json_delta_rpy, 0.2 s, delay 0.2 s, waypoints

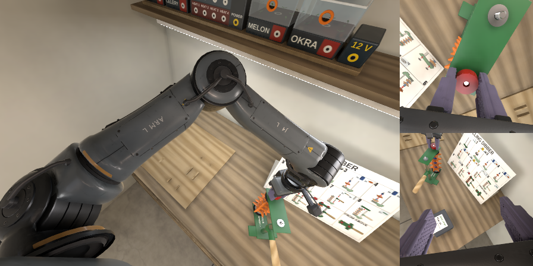R 542 -398 553, 30 66 -69, 94 -10 32, 94. L 536 77 228, 0 0 -100, -93 37 0, 31. Base. Camera 200 63 840, 32 52 -79, 85 -53 0

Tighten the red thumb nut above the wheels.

{"right": {"position": {"x": 0.4, "y": -0.5, "z": -0.1}, "rotation": {"roll": -0.2, "pitch": -0.2, "yaw": 0.2}}, "left": {"position": {"x": 0.2, "y": -0.1, "z": 0.1}, "rotation": {"roll": 0.0, "pitch": 0.0, "yaw": -27.8}, "grip": 0.45}, "base": {"forward": 0.1, "left": -0.1, "turn_left": 0.0}}
